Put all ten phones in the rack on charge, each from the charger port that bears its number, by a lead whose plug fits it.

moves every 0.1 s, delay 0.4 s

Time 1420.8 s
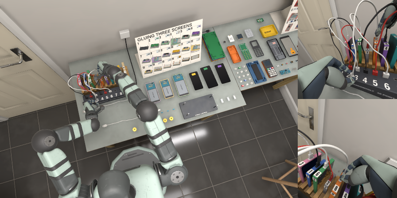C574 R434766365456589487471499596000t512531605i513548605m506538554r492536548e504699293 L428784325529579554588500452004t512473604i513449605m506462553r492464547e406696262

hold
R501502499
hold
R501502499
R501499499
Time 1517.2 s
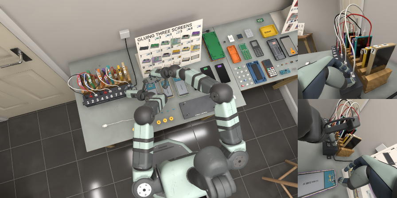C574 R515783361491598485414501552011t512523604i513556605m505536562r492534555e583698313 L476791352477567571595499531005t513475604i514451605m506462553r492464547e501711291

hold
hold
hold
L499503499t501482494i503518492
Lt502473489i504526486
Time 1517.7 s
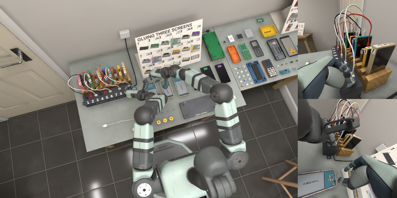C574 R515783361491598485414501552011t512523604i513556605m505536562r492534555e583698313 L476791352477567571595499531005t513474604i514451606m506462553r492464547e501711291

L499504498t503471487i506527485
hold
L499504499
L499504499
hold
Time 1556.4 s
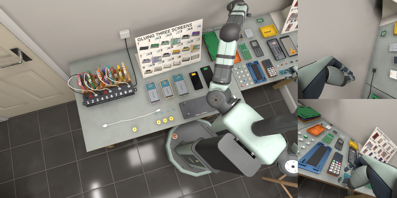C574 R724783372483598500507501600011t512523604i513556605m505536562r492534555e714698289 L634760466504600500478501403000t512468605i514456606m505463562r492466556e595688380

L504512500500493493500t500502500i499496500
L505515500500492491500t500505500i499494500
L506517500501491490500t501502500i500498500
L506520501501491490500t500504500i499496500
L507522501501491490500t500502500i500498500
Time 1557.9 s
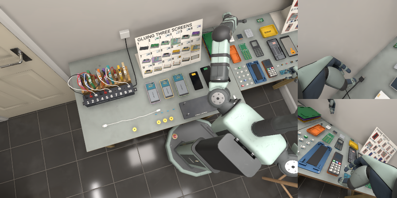C574 R724783372483598501507501600011t512523604i513556605m505536562r492534555e714698289 L643786468542590510517503402012t512478604i513443605m506463563r492466556e593707389

L504521502501496496500i500495500
L504514501501497497500
L502506500
hold
hold
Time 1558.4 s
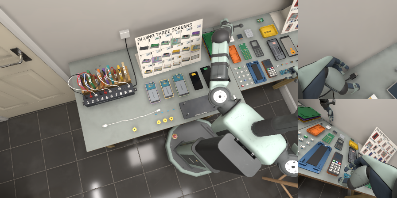C574 R724783372483598500507501600011t512523604i513556605m505536562r492534555e714698289 L646800470551584515527501404034t512492604i513428605m506463563r492466556e597717392

hold
L499500499
L499503499499500500500
L499504499
L499504500
L499504500499500499500
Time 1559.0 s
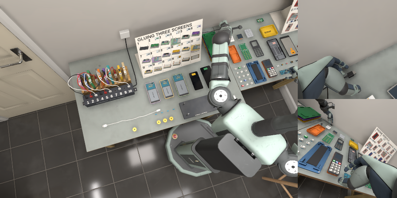C574 R724783372483598501507501600011t512523604i513556605m505536562r492534555e714698289 L647804471553583517530501405037t512495604i513427605m506463563r492466556e598721392

L499504499
L499503499
L499503499
L500503498
L500502498
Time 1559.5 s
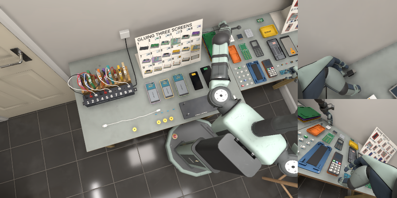C574 R724783372483598500507501600011t512523604i513556605m505536562r492534555e714698289 L647807472554583515530499405037t512495604i513427605m506463563r492466556e599723393

hold
hold
hold
L499498498500501500500t501496500i500503500
L499498498499503500500t501492500i500507500
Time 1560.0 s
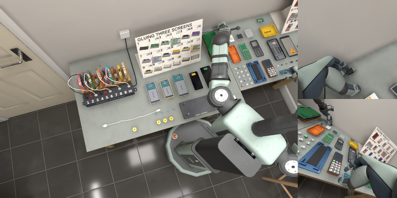C574 R724783372483598500507501600011t512523604i513556605m505536562r492534555e714698289 L647809472554583515530498405037t512495604i513427605m506463563r492466556e599725393

L499498499499503500500t500489500i500510500
L499498499499503500500t500489500i500511500
L499499498499503500500t500490500i500511500
L500498498499503500500t500499500i500503500
L500498498t500492498i501510498m500500498r500500498
L500498498500501499500t500499500i500502500m499500500r500501500
Lt500501500r500500501
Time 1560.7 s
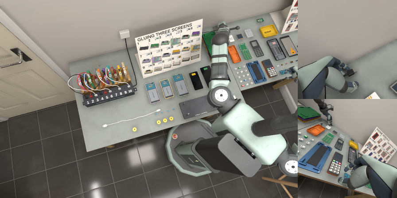C574 R724783372483598500507501600011t512523604i513556605m505536562r492534555e714698289 L647809472554583512525497403019t513483605i513438605m506463563r492466556e598725393

Lt500494499i500506499m500500499r500500499
Lt500500501i499500500m501500500r500499500
Lt500497500i500503499
Lt500502501i500496501m500500501r500500501
Lt500501500
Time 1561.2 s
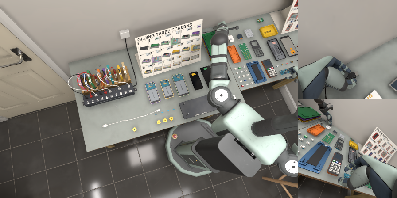C574 R724783372483598500507501600011t512523604i513556605m505536562r492534555e714698289 L647809472555583510523496403012t513479604i513444605m505463562r492467555e598725393

hold
L499500499500502500500
L498501499500504500500
L497502499500506501500
L498502499500506501500
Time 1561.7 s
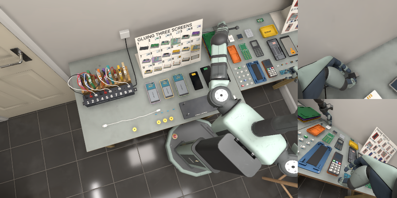C574 R724783372483598500507501600011t512523604i513556605m505536562r492534555e714698289 L647809472555583510523496403011t513477604i513444606m505463562r492466556e598725393

hold
L499502498500501500500i499499500
hold
hold
hold
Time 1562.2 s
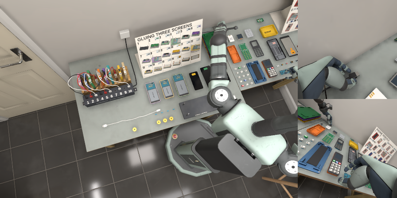C574 R724783372483598501507501600011t512523604i513556605m505536562r492534555e714698289 L646809472556583505515496401011t513478604i513445605m505463562r492466556e597727393

Li499498500
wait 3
L498498497501500497500i498498500
L497498496501499494500
L497499496502499492500
L499500496502499491500i499500500
L499500495502500491500i500501500
L499500495502500492500
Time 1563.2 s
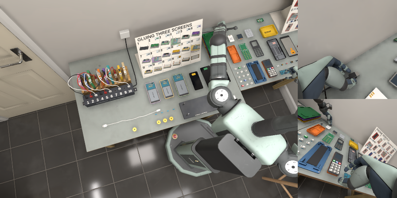C574 R724783372483598500507501600011t512523604i513556605m505536562r492534555e714698289 L646809472558581506515497401012t513478604i512443605m505463562r492466556e595727393

L499500497502500495500
hold
L500499498500500499500i500501500
L500499498
hold
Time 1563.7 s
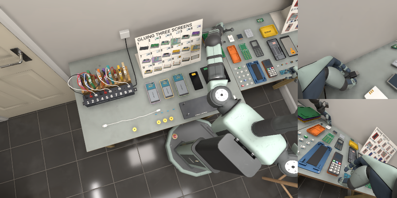C574 R724783372483598501507501600011t512523604i513556605m505536562r492534555e714698289 L646810470569572510516498401012t513478604i512443605m505463562r492466556e590730393

L500501498
L500502498
L500502498
hold
hold
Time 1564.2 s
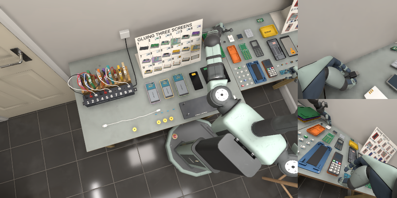C574 R724783372483598501507501600011t512523604i513556605m505536562r492534555e714698289 L646810470570571510516498401011t513478604i513444605m505463562r492466556e590730393

L500502498
hold
hold
Li500500501
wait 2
Li499499500
hold
Li499498500
Li499498500
L501502498
L502502499
Li499498500
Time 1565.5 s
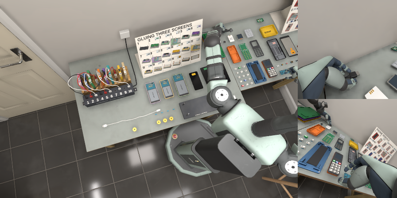C574 R724783372483598501507501600011t512523604i513556605m505536562r492534555e714698289 L646810471570571510516499401011t513478604i513445606m505463562r492466556e590731393

hold
Li499497500
Lt500498500i500499500
Lt500495500i500503501
Li500502501
Lt499495500i500504500
Lt499495500i500506500
Lt500499499i500503499
Lt500495498i501506498m500500499r500500499
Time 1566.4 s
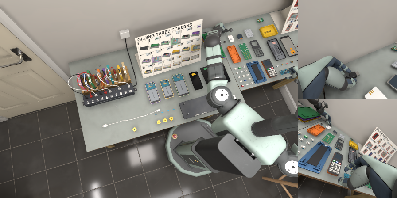C574 R724783372483598501507501600011t512523604i513556605m505536562r492534555e714698289 L646810471570571510516499401009t513476605i513445605m505463562r492466556e591731393

Lt501490497i502510496m500500497r500500497
hold
L500498499500500500500m500500497
L500496498m500500497r500500498
L500493498r500500498
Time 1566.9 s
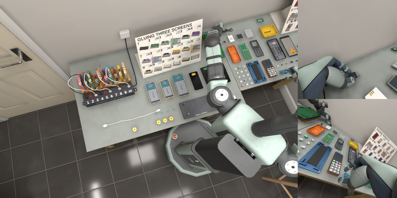C574 R724783372483598501507501600011t512523604i513556605m505536562r492534555e714698289 L646810471570571511516499401005t513473604i513448605m505463562r492466555e591731393

L500490498t500494498i500506498m500500497r500500498
L500489498t500497499i500504499r500500498
L500489498r500499499
L500491498
L500494499m500500501
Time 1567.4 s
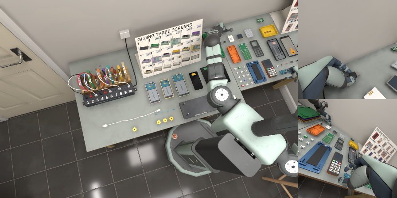C574 R724783372483598500507501600011t512523604i513556605m505536562r492534555e714698289 L646809471570571510516499401004t513472604i513448605m505463557r492466551e590729393

L500497499
hold
hold
hold
hold
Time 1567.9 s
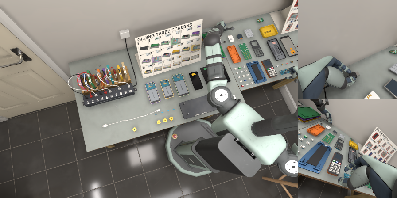C574 R724783372483598501507501600011t512523604i513556605m505536562r492534555e714698289 L646805471570571510516499401005t513473604i513448605m506463556r492465550e589727393

hold
L501498498
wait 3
L500494498500501502500t500495499
L499488498500501503500
L499481497500502504500
L498477496500502505500
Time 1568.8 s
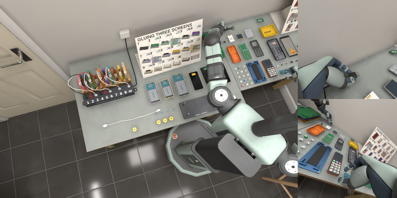C574 R724783372483598500507501600011t512523604i513556605m505536562r492534555e714698289 L647805471570571510516499401005t513473604i513448605m506463556r492465550e589727393

L498472496500503506500
L497469497499503507500
L497468496499504508500
L497468495500504508500
L497469495500505508500
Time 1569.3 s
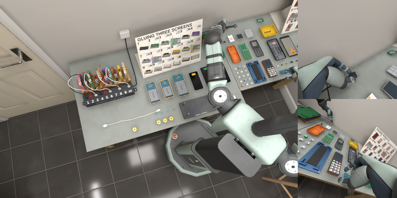C574 R724783372483598500507501600011t512523604i513556605m505536562r492534555e714698289 L646796470565576508513499401005t513473605i513448605m506463556r492465550e587718392

L497469495500505509500
L497470495500505509500
L496470495500505509500
L495470495500505508500
L495469495500505508500
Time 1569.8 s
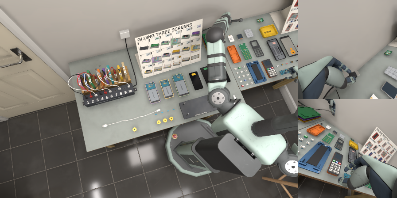C574 R724783372483598500507501600011t512523604i513556605m505536562r492534555e714698289 L644782468555583503506500400005t513473605i513448605m506463556r492465550e586708389

L494469495500505509500
L495469495500506509500
L495470495501507508500
L495470496501507508500
L496469496501508507500
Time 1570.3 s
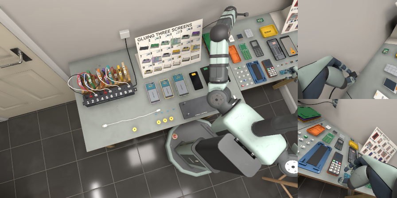C574 R724783372483598500507501600011t512523604i513556605m505536562r492534555e714698289 L641767467542591499497500400005t513473605i513448605m506463556r492465550e587697385

L496468496501509507500
L496468496502509507500
L496468496502510507500
L496468496502510507500
L496470495501509507500
